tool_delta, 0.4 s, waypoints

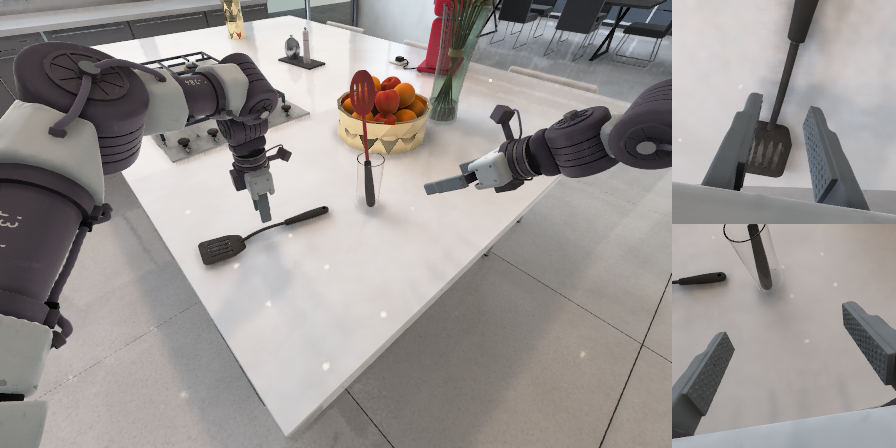R 230 353 496, -45 67 59, 79 0 61, 104. L -171 469 512, 0 100 0, 49 0 -87, 38. Head 4 44. Camera 533, 0 70 72, 100 0 0

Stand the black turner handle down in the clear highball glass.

R501500500 L498499528499501501499
